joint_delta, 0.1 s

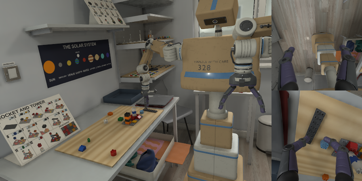R joints 73 137 -131 123 -36 -14 49, -52 -527 57, 0 -1 -100, 97 26 0, 39, tips 0 -28 146, 0 28 147. L joints 115 10 -101 91 -83 23 -100, 391 120 280, 0 0 -100, 0 -100 0, 126, tips 0 75 146, 0 -74 147. Torso joints 546. Base. Camera 1194 103 591, -83 -48 -27, -47 88 -10

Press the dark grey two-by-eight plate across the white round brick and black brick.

R477501467508550494649501t500500500i500500500
